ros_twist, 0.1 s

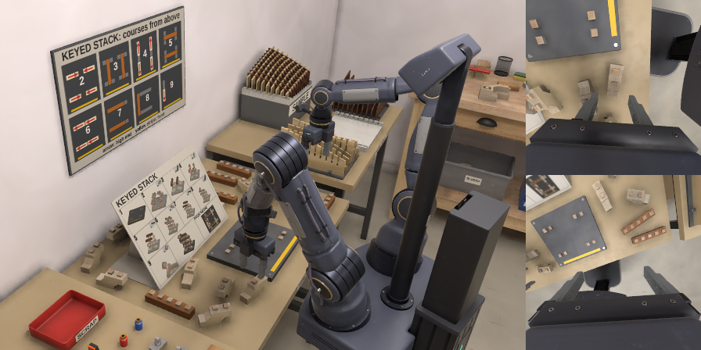R 407 -180 297, 0 0 -100, 0 -100 0, 110. L 329 189 108, 0 0 -100, -100 -7 0, 55. Base. Camera -399 1062 1105, 54 -66 -52, -75 -66 6

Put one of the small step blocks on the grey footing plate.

right_twist: {linear: {x: 0.000, y: 0.000, z: 0.000}, angular: {x: 0.00, y: 0.00, z: 0.00}}
right_gripper: {position: 0.110}
left_twist: {linear: {x: -0.009, y: -0.001, z: -0.013}, angular: {x: 0.00, y: 0.00, z: -0.10}}
left_gripper: {position: 0.055}
cmd_vel: {linear: {x: 0.000, y: 0.000}, angular: {z: 0.00}}
